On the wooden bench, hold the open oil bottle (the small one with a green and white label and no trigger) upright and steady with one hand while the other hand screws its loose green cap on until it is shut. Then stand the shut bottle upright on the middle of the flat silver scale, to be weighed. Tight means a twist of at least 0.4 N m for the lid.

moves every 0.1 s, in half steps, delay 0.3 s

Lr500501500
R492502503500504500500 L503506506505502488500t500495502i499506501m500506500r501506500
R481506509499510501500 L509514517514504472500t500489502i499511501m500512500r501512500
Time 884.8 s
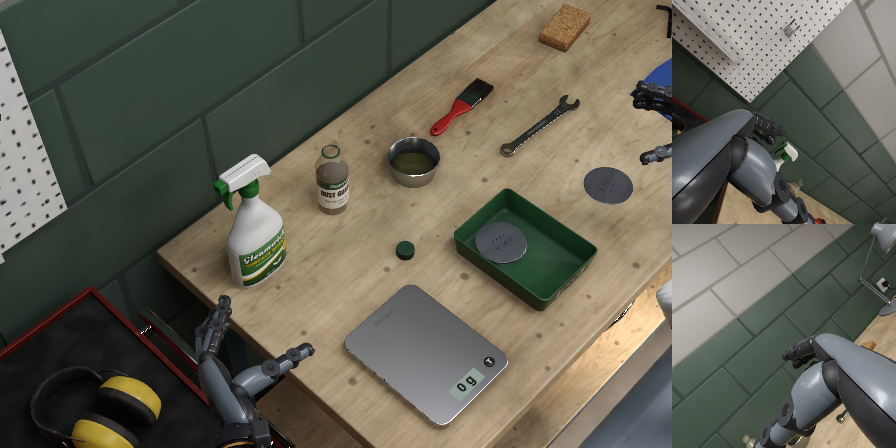C551 R607769507401507511510483598096t517487622i529606624m506607625r482607621e693775399 L471758413551508585586502448096t517513622i529394624m506393625r482393621e507801296

R465512517497516500500 L514526529523506454500i499512501m500512500r501512500
R453518525496522499500 L520534540529510435500t500489500i499512500m500512500r501512500
R448518528493524499500 L526538545533512425500t500490500i499512500m500512500r501512500
R448516528491520498500 L528538547530514422500t500490500i499510500m500511500r501510500
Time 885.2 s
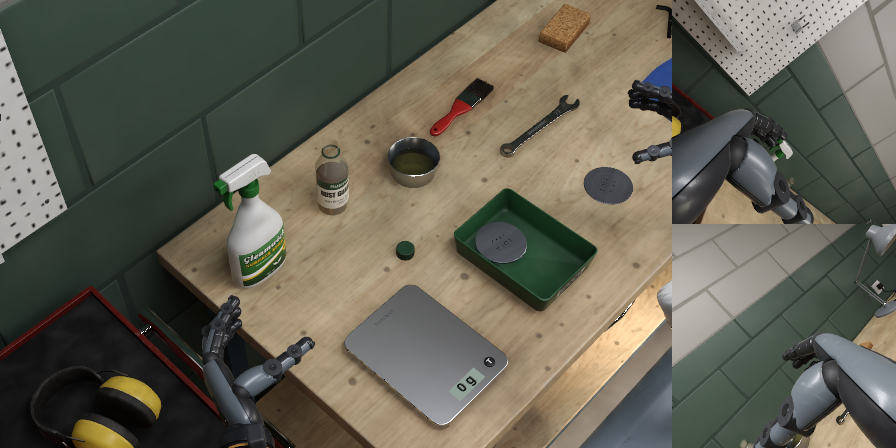C551 R605770508401506516515484598096t517487622i529606623m506607625r482607621e692779400 L472759415554495584584494446086t517505624i528403625m506402625r483402621e509804298

R446516527488516495500 L529538545527516422500t500496500i500504500m500505500r500505500
R446516527486514495500 L532536545526518421500t500497500i500502500m500503500r500503500
R448516528486510495500e472526561 L533534547523518421500t500497500
R449518529484506494500e484510569 L533532547520520421500e548514533
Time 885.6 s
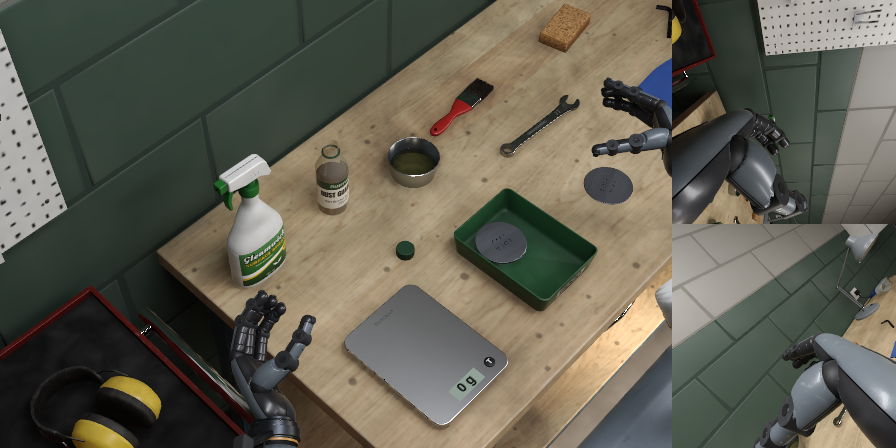C551 R593774514405509530529489595096t517487622i529606623m506607625r482607621e681796405 L477766425544447572566465434060t517493624i527417625m506416625r484416621e523816310

R448518531483502492500 L535530545516522420500t499500500e522506512
R446516530484498491500 L533530544513524420500t500494500i500505500m500503500e516502506
R445518528484494491500 L533530544512526419500t500498500i500501500m500501500
R445518528484492491500 L535528545509526419500t500494500i500503500m500502500
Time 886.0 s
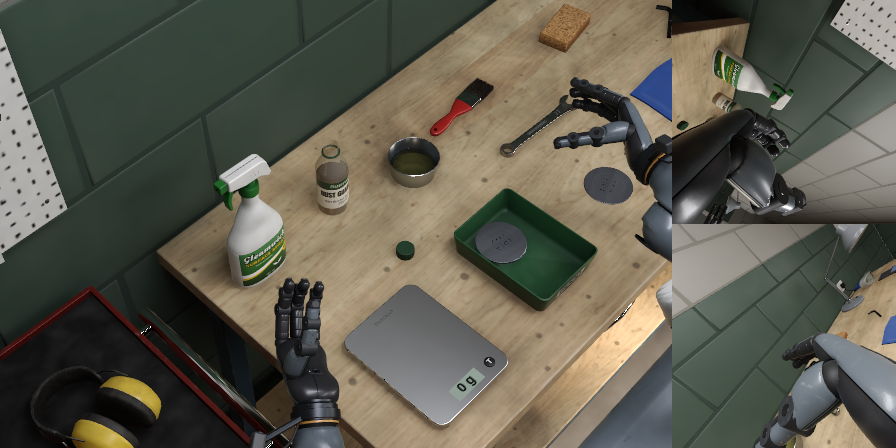C551 R580779522408518535535500594096t517487622i529606623m506607625r482607621e673803422 L483772435507416554522449417056t517490624i527418625m506417625r484418621e538822321

R448518528484488491500 L535526545503524422500t500501500i500498500m500499500
R449518529485486489500 L532522542502524423500
R448520528487482491500 L530522538499524426500
R445520528488480492500 L530520538498524425500
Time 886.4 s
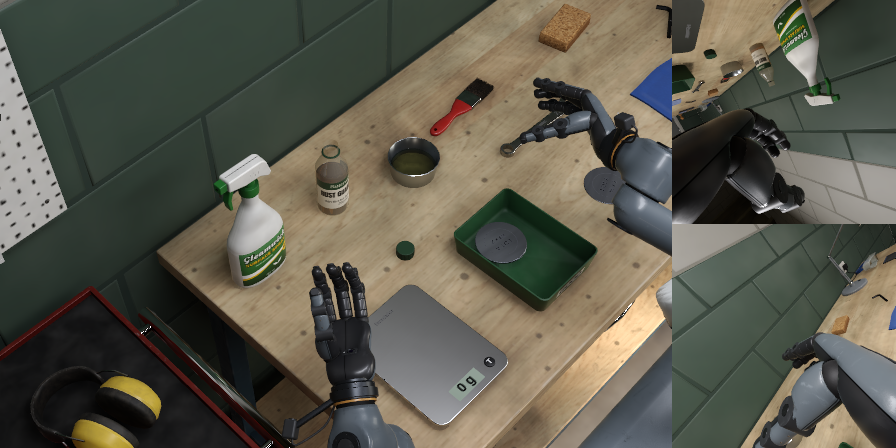C551 R569782527408527528531507595096t517487622i529606623m506607625r482607621e671801434 L488778444470419549480455413050t517486624i527420625m506419625r484418621e542823324

R445520528490478491500e489450568 L529520542493524424500
R445520528491474492500 L529520545489526420500
R445522528494472492500 L529522545485524419500
R445522525495472493500 L526522545481520420500
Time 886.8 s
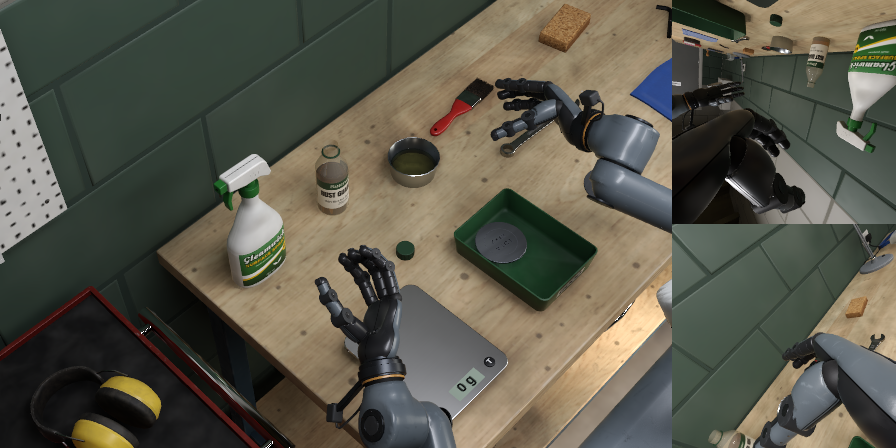C551 R557787532407535512518515597096t517487622i529606623m506607625r482607621e668794450 L494784453439446558444478420053t517488624i527419625m506418625r484418621e541823326

R445522525498470496500 L526520548478518420500
R445524525500468497500 L528520550474516422500
R445526525503468497500 L527522551468514425500
R447526525504470498500 L524522551465510431500
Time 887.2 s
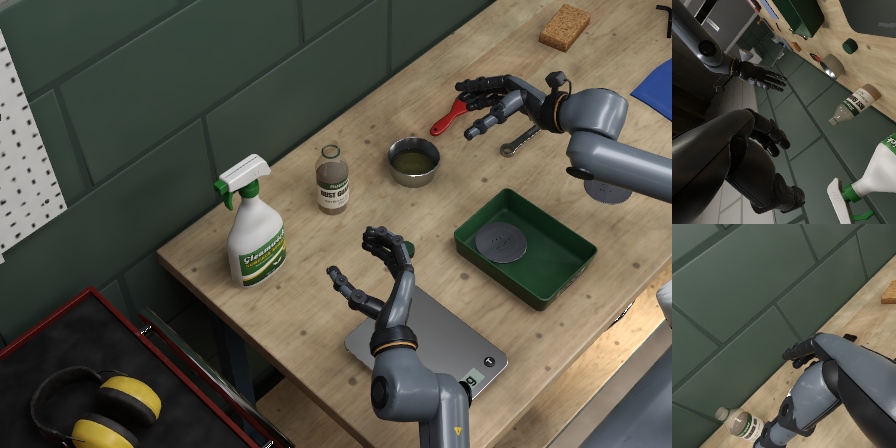C551 R544793538409541488496519598096t517487622i529606623m506607625r482607621e661779467 L500791465432500573427514433053t517488624i527419625m506418625r484418621e527821332

R447526525507470498500 L524522554461504433500e456472579
R446526524510468501500 L525524558456498433500e439456588
R442530520511470502500 L527528565450492433500e434440600
R441532517510474504500 L526530570444484436500e439424604
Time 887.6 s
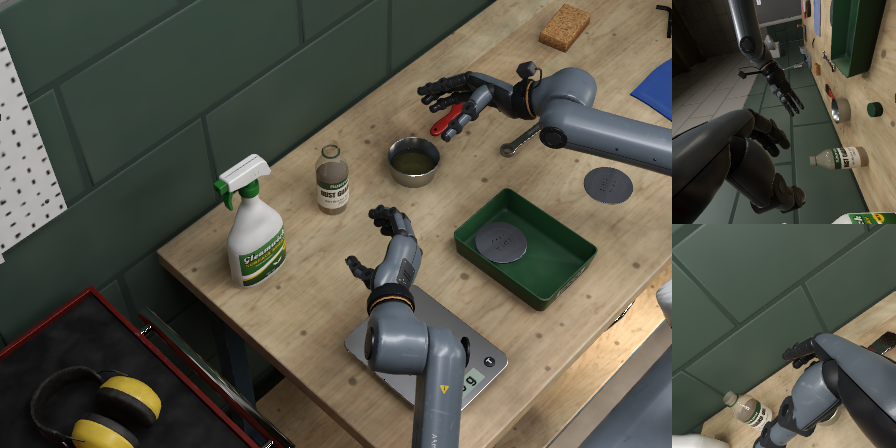C551 R534798542414542471476518596096t517487622i529606623m506607625r482607621e653772475 L506797476449545573434534433053t517488624i527419625m506418625r484418621e520819343

R443532516510476504500 L529530569445478445500e448410604
R447534511510480504500 L529532567451474456500e469410599
R449536508510484504500 L532544569454470464500e492410598
R453542504510486504500 L533558571455466470500e519410601
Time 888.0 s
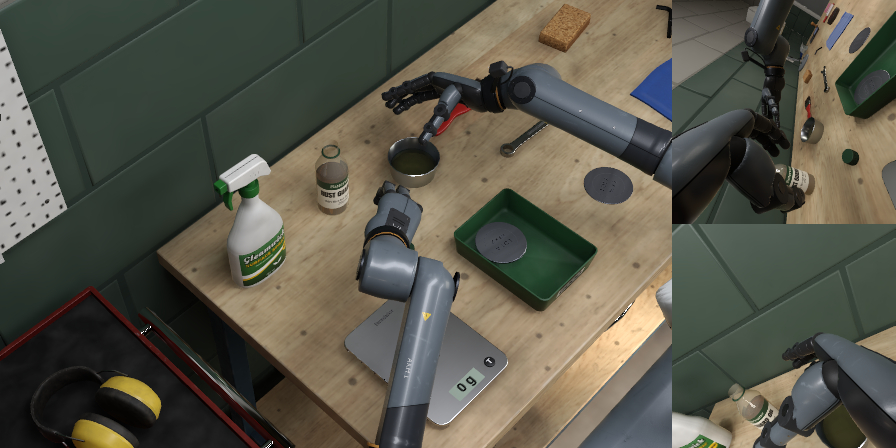C551 R522805546421543455455510589096t517487622i529606623m506607625r482607621e634778479 L513805489477587543458531415053t517488624i527419625m506418625r484418621e506806364

R460542499509488502500 L524568557466472480500e542440579
R469542496 L516570536481482491500e546476547
R478532491503498500500 L508558515493490496500e532498521
R485522489 L504538504499496499500
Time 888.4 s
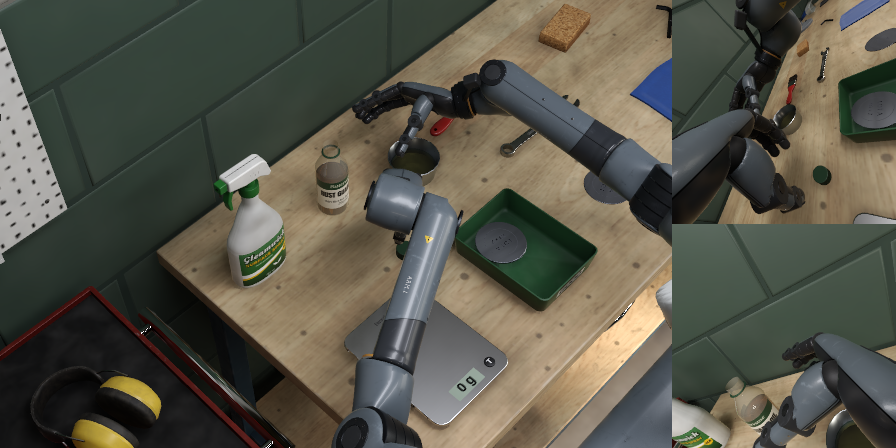C551 R510814547426543448443501582096t517487622i529606623m506607625r482607621e609779479 L521819504498600504486504401053t517488624i527419625m506418625r484418621e507783390

R493512493 L501520499
hold
L500504500500500500500
hold
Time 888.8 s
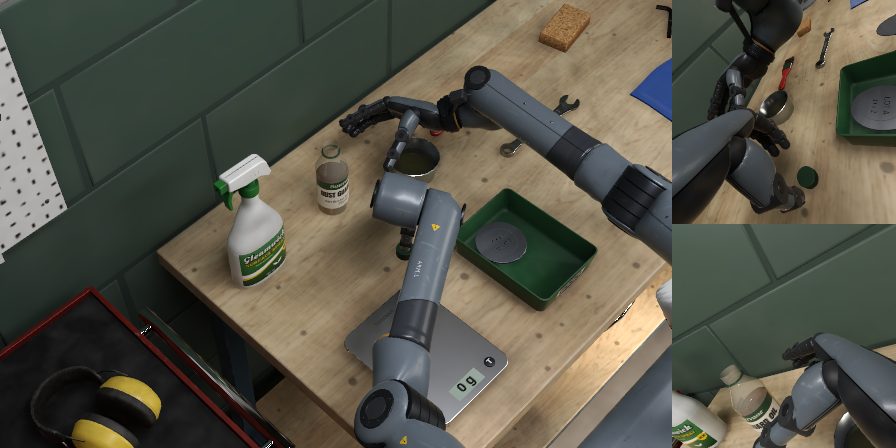C551 R506819545427544447442500581096t517487622i529606623m506607625r482607621e603779478 L522828506500600500491500400053t517488624i527419625m506418625r484418621e511783393

R500500500
hold
L500504500t500497500i500503500m500503500r500503500
L500524500t500495500i500505500m500505500r500505500
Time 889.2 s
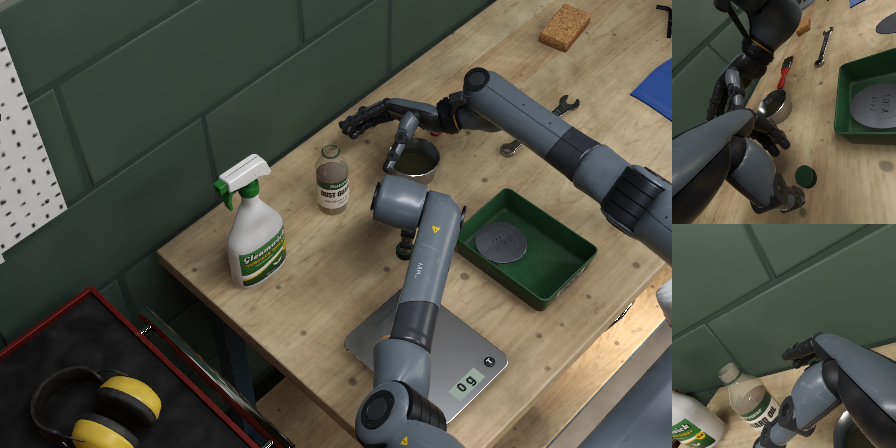C551 R506820546427544448442500581096t517487622i529606623m506607625r482607621e602779477 L522828506500600500491500400053t517488624i527419625m506418625r484418621e512783393

L501544501m500505500r500505500e504502501
L501554501t500499500i500501500m500501500e501498501
L499552501t500494499i500503499m500502499e500496503
L500538500t500499500i500501500m500501500r500501500e502496504
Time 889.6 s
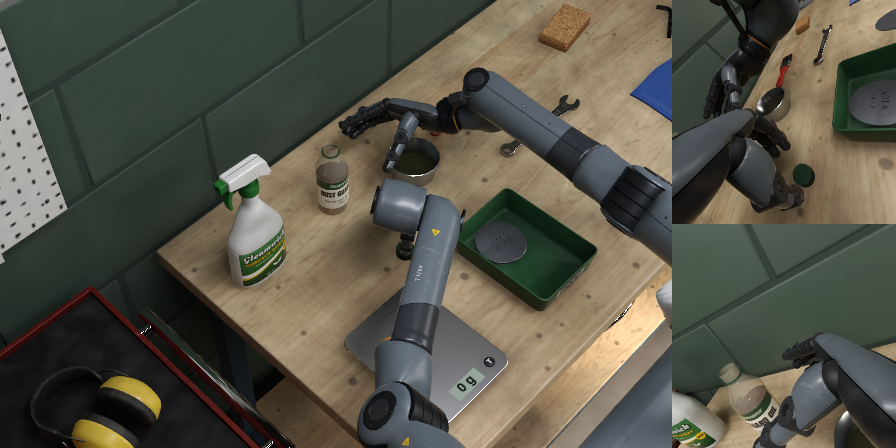C551 R506820545427544448442500581096t517487622i529606623m506607625r482607621e602779477 L522832506500600500491500400047t517485624i526422625m506422625r485421621e512784393

L500520500t500495499i500504500m500502500e499496501
L500506500t500501500i500499500m500500501e500498500
L499502499i500499500
R500498500
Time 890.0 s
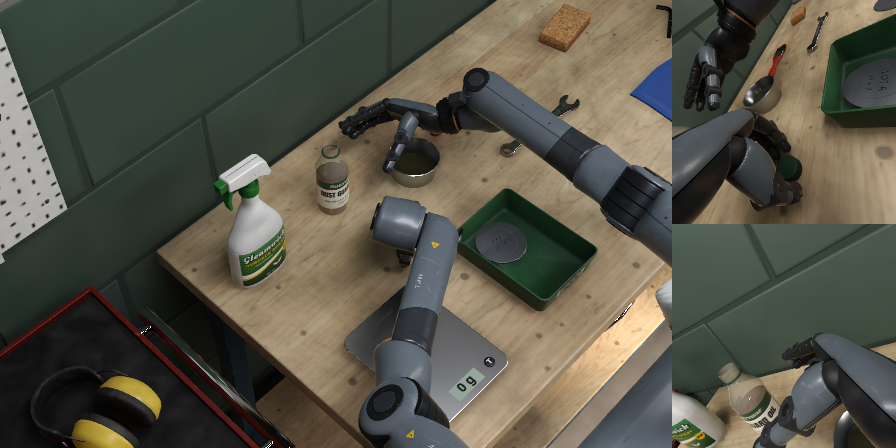C551 R506820545427544448442500581096t517487622i529606623m506607625r482607621e602779477 L522842507500600500490500400040t517481624i526425625m506424624r485424621e513783394

hold
R497500497t500503501i500497501m500497500r500497500 L500500500t500497500i500503500m500504499r500504500
R487508491t500504501i500496501m500495500r500495500 L500502500t500491500i499509500m500510499r501509500
R475516483t500504501i500496501m500495500r500495500 Lt500489500i499512500m500512500r501512500
R465520476t500504501i499494500m500495500r500495500 L501500499t500497500i500501500m500501500r500505500
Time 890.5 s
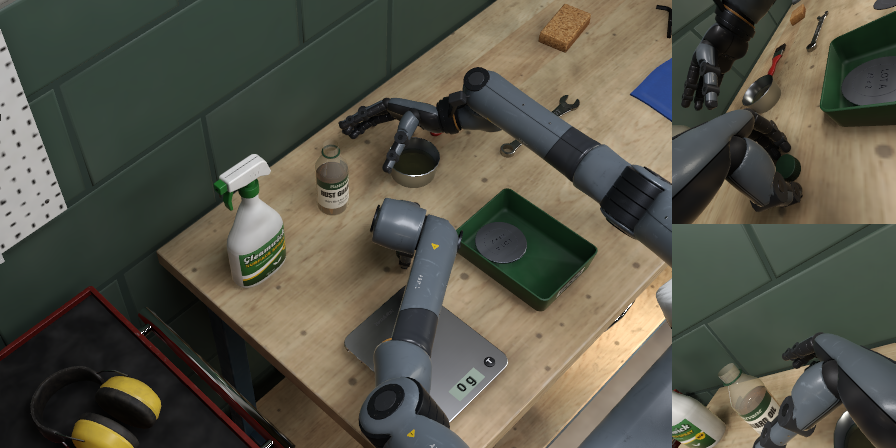C551 R506820545427544448442500581096t517487622i529606623m506607625r482607621e602779478 L522842506500600500490500400042t517482623i526424625m506424625r485424621e513783394

R461520475t500507500i499494500m500495500r500495500 Lt501493498i500503499m500500499r500503500
R458522472t500507500m500495500r500495500 Lt501487496i500505498m500502498r500501500
R461522475i500495500m500495500r500495500 Lt501486496i499508498
R466520478t500506500i499495500m500495500r500495500 L500500500i499509498m500505499r500502500
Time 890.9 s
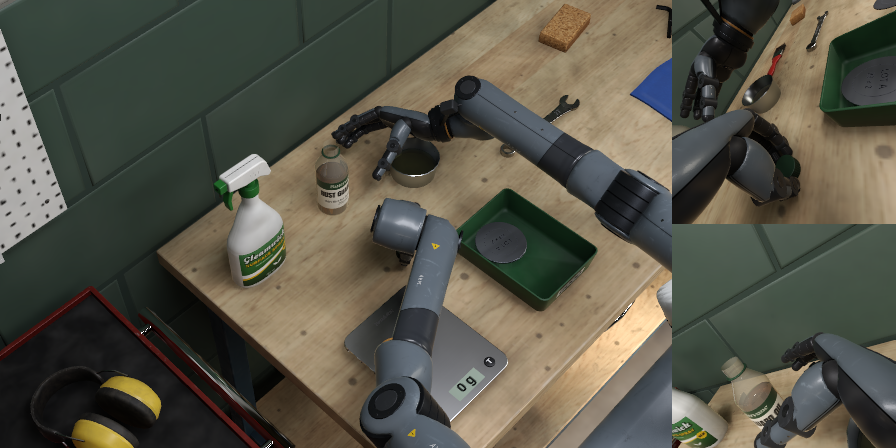C551 R501823541427544448442501581090t517493623i528598625m506600625r483600621e598780475 L522843506500600500490500400028t517475624i526431625m506431625r486434621e513783394

R474516481t500507500i500495500m500495500r500495500
R484510488t500507500i500495500m500495500r500495500 Lm500506499
R491506495t500506500i499495500m500495500r500495500
R494502497t500506500i499495500m500495500r500495500
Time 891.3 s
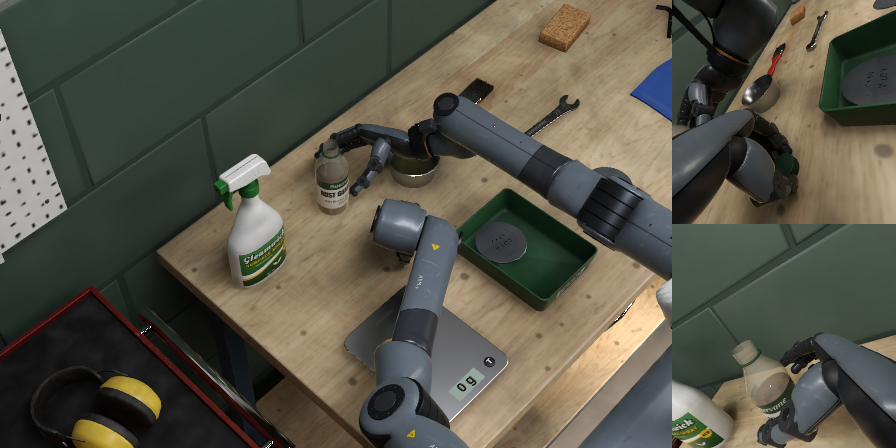C551 R493827537427544448442500581078t517500623i528593625m506595624r483594621e592780473 L522843506500600500490500400024t516472622i526431624m506431624r486435621e513783394

Rt500505500i500495500m500495500r500495500
Rt500505500i500495500m500495500r500495500
Rt499504500i500495500m500495500r500495500
Rt499504500i500495500m500495500r500495500
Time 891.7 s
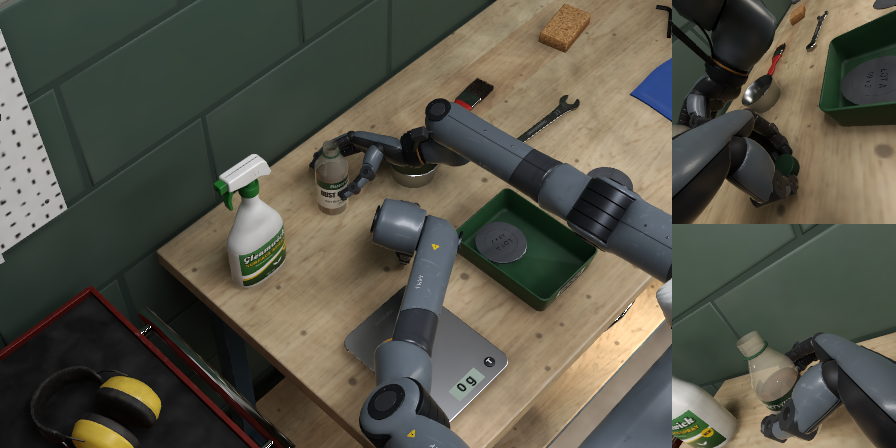C551 R491829535427544448442500582062t517509623i527586625m506588625r484587621e589779472 L522843506500600500490500400024t516472623i525432624m506432625r486436621e513783394

Rt500504500i500499500m500495500r500495500
Rt500501500m500499500r500495500 L499500499500498500500
R501500499t501517498i499491499m500497499r500498500 L494494495500492500500
Rt502532493i499482497m500492498r500496499 L488488489500484500500
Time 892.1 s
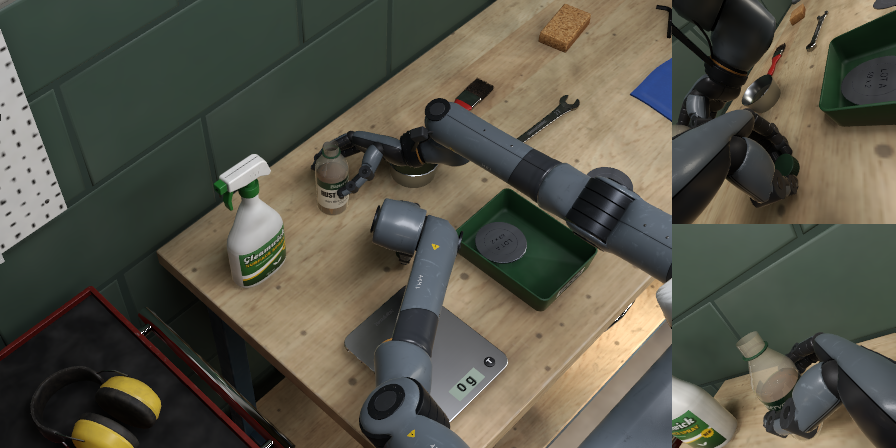C551 R491829535427544448442500582053t517513623i527581625m506583625r484582621e589778472 L522843506500600500490500400024t516472623i525432624m506432625r486436621e513783394

Rt503540489i498478496m500489498r500495499 L479480481500474500500t503488497m500505498
Rr500494499 L473476473500466500500
Rt504540487i498477495m500486497 L469474472500462500500
L470474473500460500500
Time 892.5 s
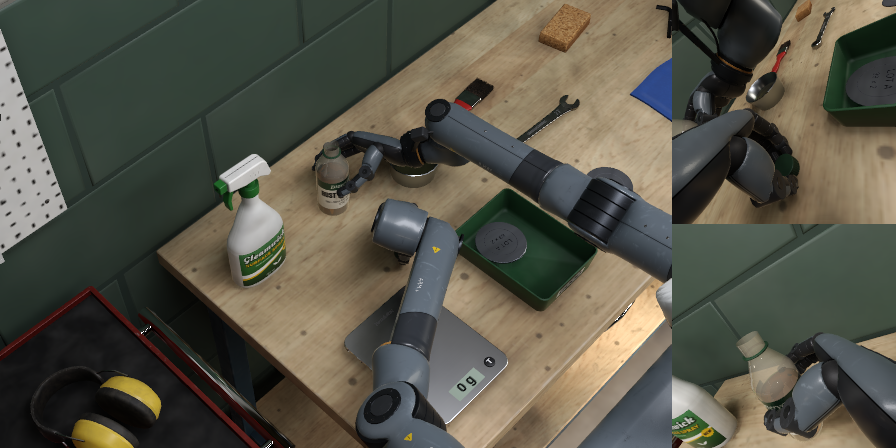C551 R491829535427544448442500581050t517515623i527579624m506582624r484581621e589779472 L521841505500600500497500400024t516472623i525432624m506432625r486436621e511784392

L472472474500460500500
L472472474500462500500
L470472473499462501500
L470474473499462501500
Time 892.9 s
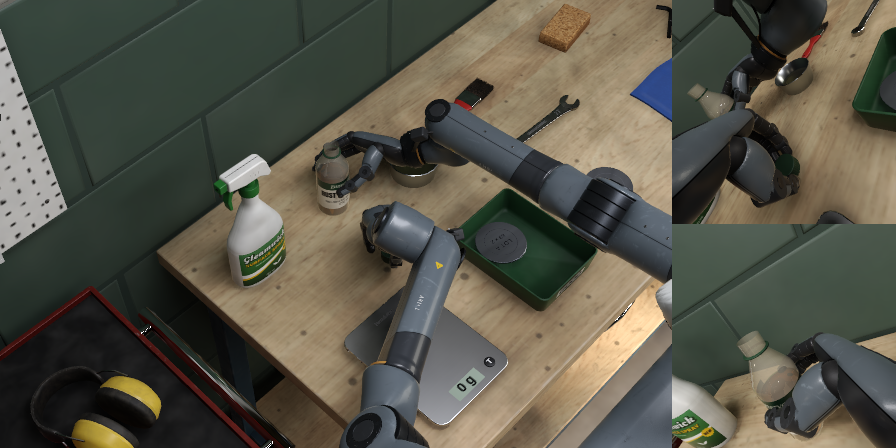C551 R491829535427544448442500581048t517516623i526579624m506582624r484581621e589779472 L514835499500600500528500404024t517472623i525432624m506432624r486436621e506789385

R500498500 L473472473500462500500
R500494500 L473472473500462500500e493498496
R502486489501500501500 L473470476497462500500
R500480470 L475468477497464500500
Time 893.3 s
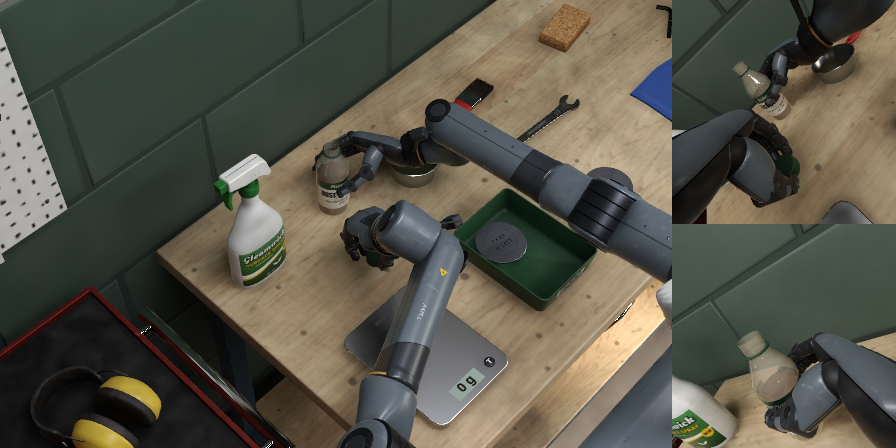C551 R491829535427544448442500581048t517516623i526579624m506582624r484581621e590779472 L508829493500600501555500416024t517472623i525432624m506432624r486436621e504791383

R503484449e587540506 L479468476499464501500e497492506
R504484433 L479464476499462501500e485476508
R502492423 L478462477500462500500e476464511
R499494424 L476462479500462500500e476460511
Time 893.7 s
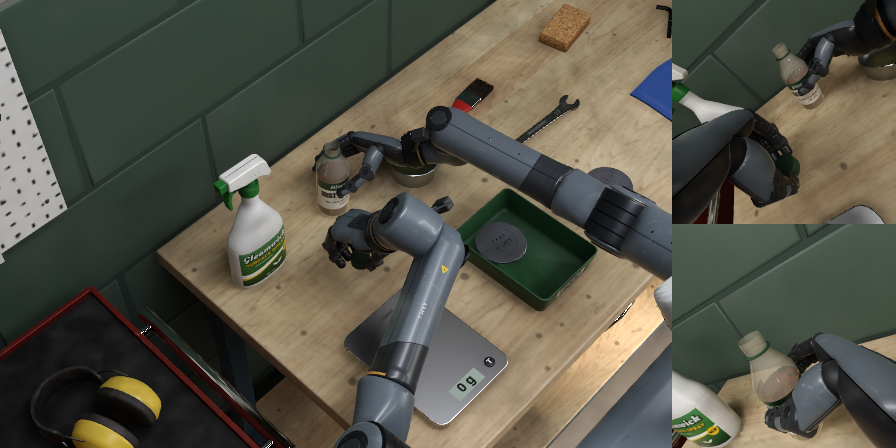C551 R491827531427544448442500582048t517516623i526579624m506582624r484581621e603787473 L502822488501600500576500435024t517472623i525432624m506432624r486436621e503789383

R499496424 L475460480500460500500e482460514
R501496425 L479458481500462500500e488460519
R502498426 L482456484499462501500e492458520
R503496425 L487454485497462500500e498458523
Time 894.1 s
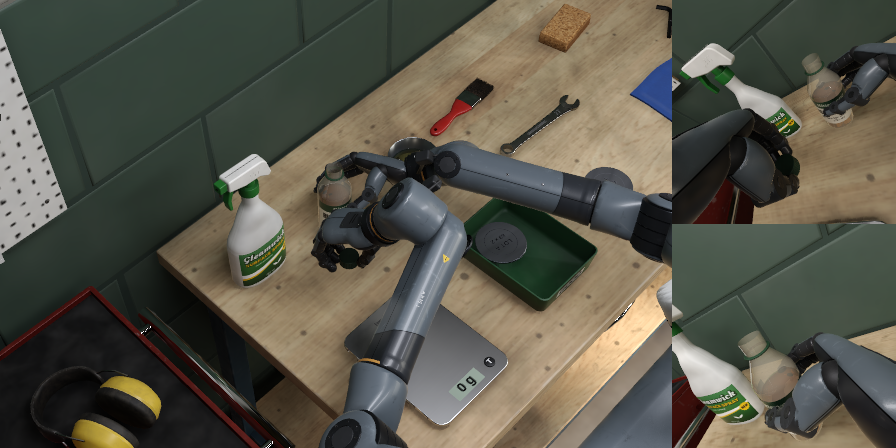C551 R492826515427545448442500582048t517516623i526579624m506582624r484581621e618789474 L497815483500600501592500460024t517472623i525432624m506432624r486436621e499781385

R501496425 L488452486499462499500e498454523
R501498425 L490452491500460500500t501488497e500446524
R502502426 L491456492500460500500e503444524
R502508429 L497462494500462500500e504440522
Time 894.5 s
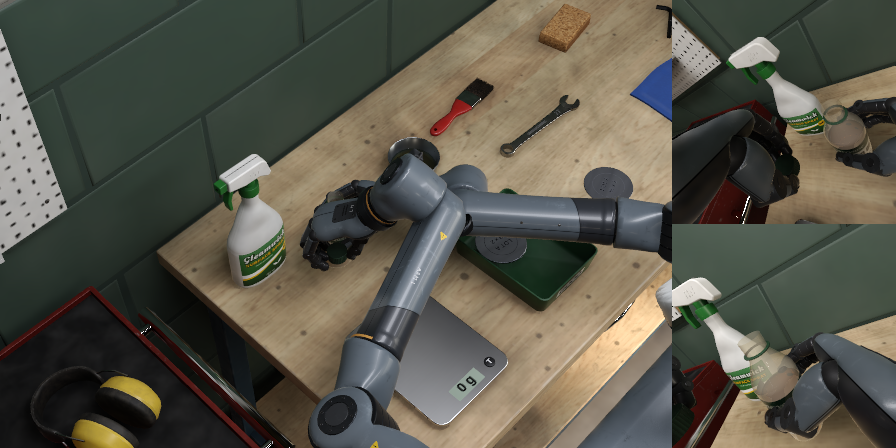C551 R492826499427545448442500581048t517516623i526579624m506582624r484581621e625796470 L493805479500600500599500488024t517472623i525432624m506432624r486436621e497772389

R500512443 L501488499500466500500e508446524
R502516459 L506514503500472500500e518472522
R500514476 L509522505500480500500e522492520
R500508492 L506516505500486500500e516494512
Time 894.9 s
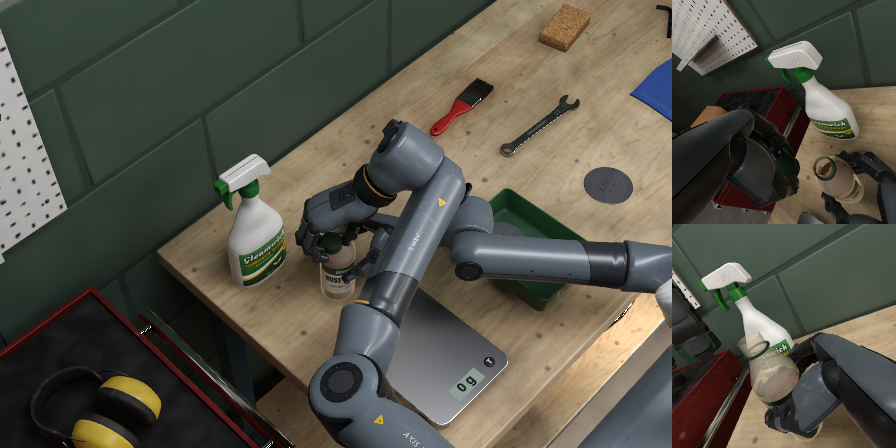C551 R493826485427544448442500582048t517516623i526579624m506582624r484581621e627804461 L491797478500600500599500514024t517472623i525432624m506432624r486436621e498763393

L503508503500492500500
hold
R501498499
hold
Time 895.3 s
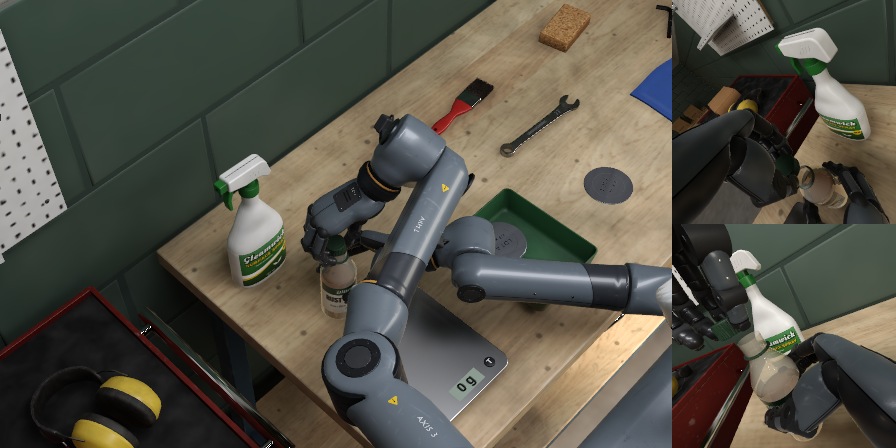C551 R493829479427544448442500581048t517516623i526579624m506582624r484581621e628808457 L493801479500600500595500532024t517472623i525432624m506432624r486436621e502759397

hold
hold
L501500501
L504504504
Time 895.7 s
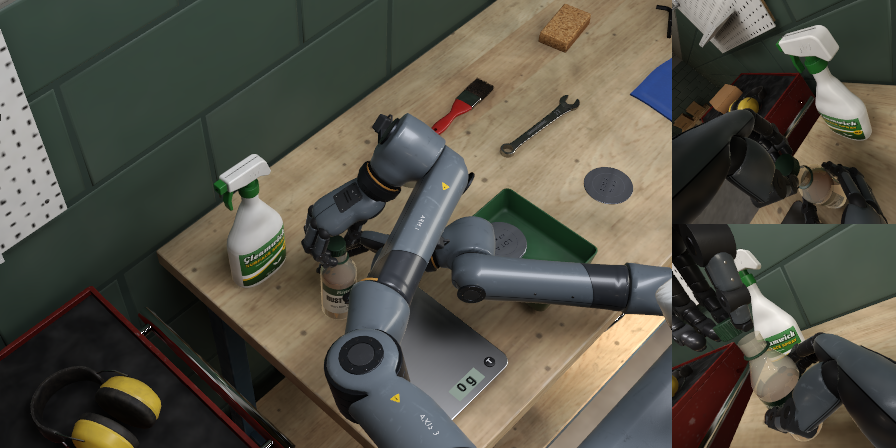C551 R493829479427544448442500581048t517516623i526579624m506582624r484581621e628808457 L493801479500600500595500532024t517472623i525432624m506432624r486436621e502759397

L506506505
L507504507e507494504
L506506505e503488503
L501508501
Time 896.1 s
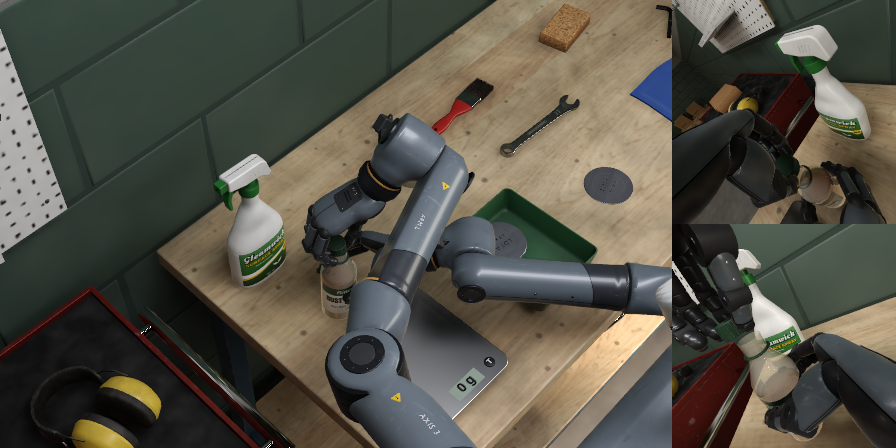C551 R493829479427544448442500581048t517516623i526579624m506582624r484581621e628808457 L493802479500600500595500532024t517472623i525432624m506432624r486436621e502759398

L499510499
L499510499
L501510499e499498499
L503510500e499494499
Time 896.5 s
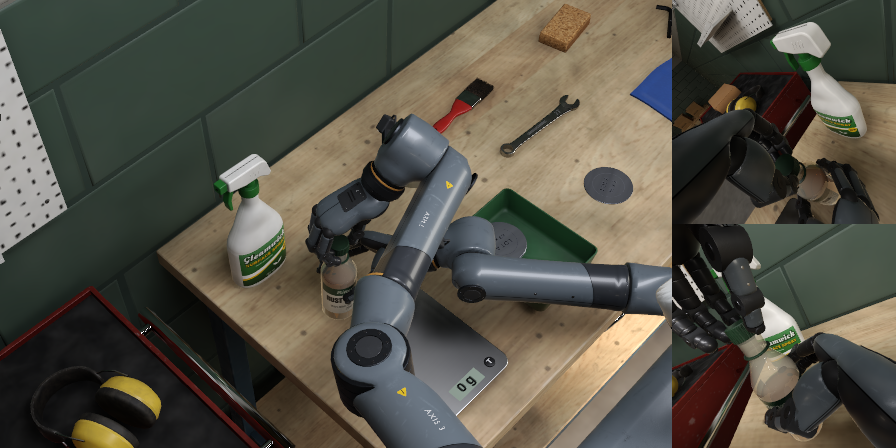C551 R493829479427544448442500581048t517516623i526579624m506582624r484581621e628808457 L494803480500600500595500532024t517472623i525432624m506432624r486436621e503757398

L500510500e499496499
L500510500e500498500
hold
R500498500 L500498500
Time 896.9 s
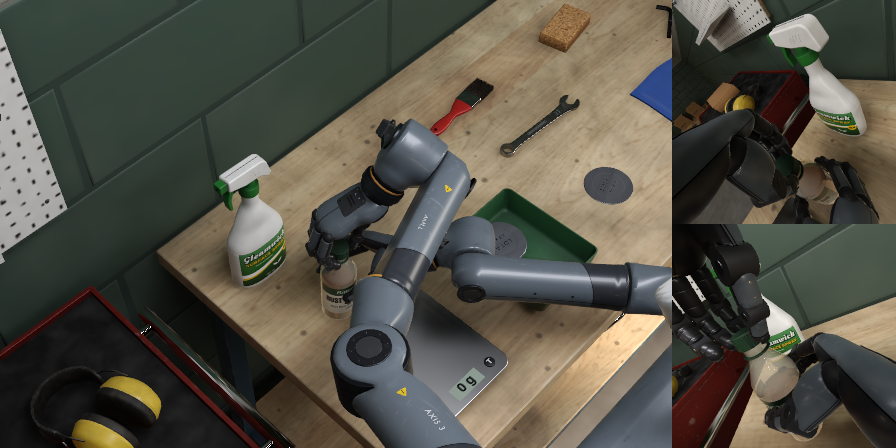C551 R493829479427544448442500581048t517516623i526579624m506582624r484581621e628808457 L494806480500600500595500532024t517472623i525432624m506432624r486436621e503757398

hold
L500500500
hold
L501500499
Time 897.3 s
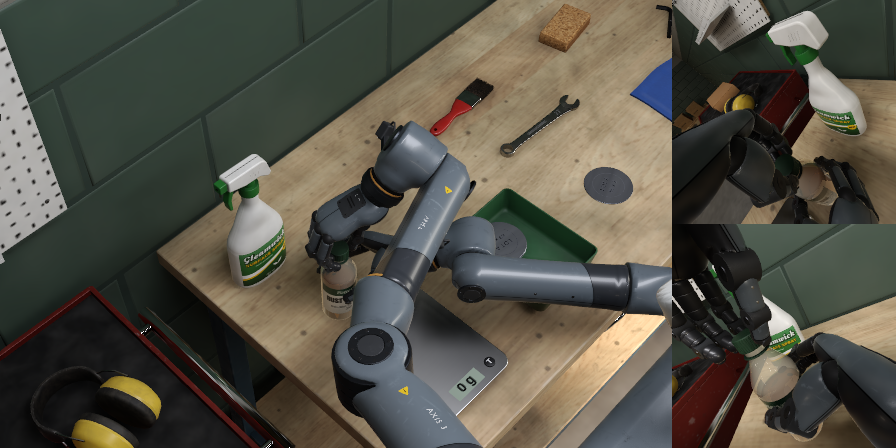C551 R493829479427544448442500581048t517516623i526579624m506582624r484581621e628808457 L494806480500600500595500532024t517473623i525432624m506433624r486436621e503757398

hold
L500500500500510500500
L500500500500536500500
L500502500500562500500
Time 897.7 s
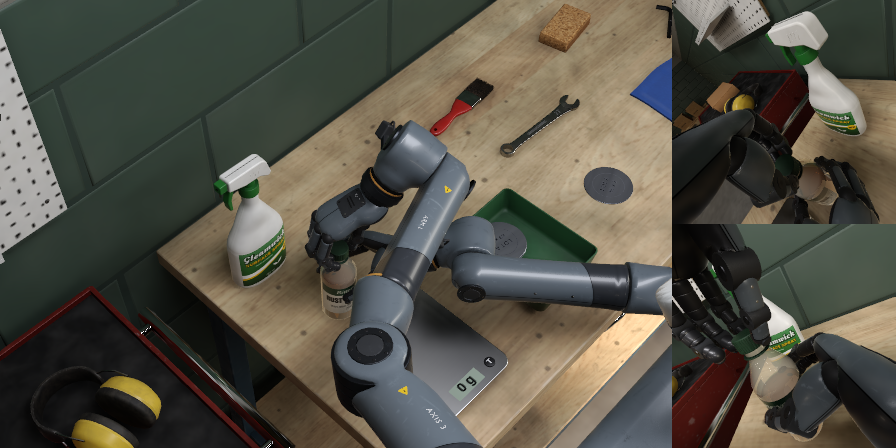C551 R493829479427544448442500581048t517516623i526579624m506582624r484581621e628808457 L494806480500600500595500532024t517473623i525432624m506433624r486436621e503757398

L500502497500584500500
L500502497501598499500
L500502497500602497500
L500502497499602499500
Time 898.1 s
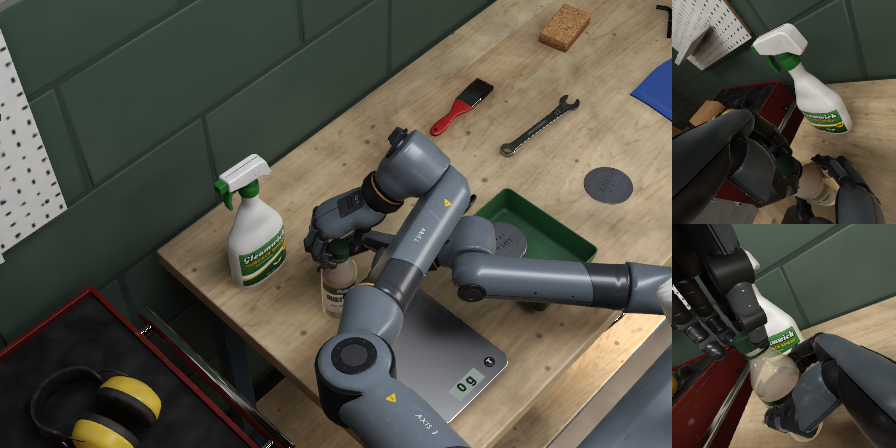C551 R493829480427544448442500581048t517516623i526579624m506582624r484581621e628808457 L494806481500600500600500507024t517473623i525432624m506433624r486436621e496757394

L499502499500604500500
L499502499501604499500
L499502499500604497500
L499502499500604497500
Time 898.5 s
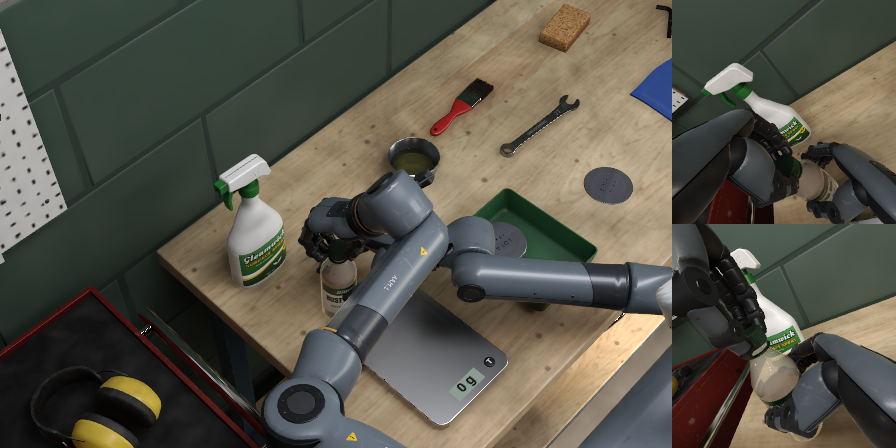C551 R493829479427544448442500581048t517516623i526579624m506582624r484581621e628808457 L494806480500600499578500437024t517473623i525432624m506433624r486436621e482756378

L497502500501604499500
L496502502501602499500
L496500502500604500500
L499500501499606499500
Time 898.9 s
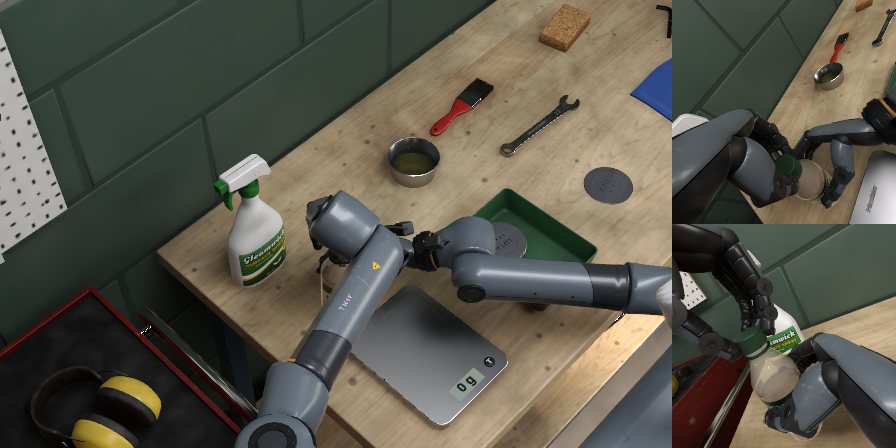C551 R493829479427544448442500581048t517516623i526579624m506582624r484581621e628808457 L494807479500600499501499400024t517473623i525432624m506433624r486436621e475754367

L501502501499606499500
L501502501500604497500
L504502498500578497500
L507502498499536499500
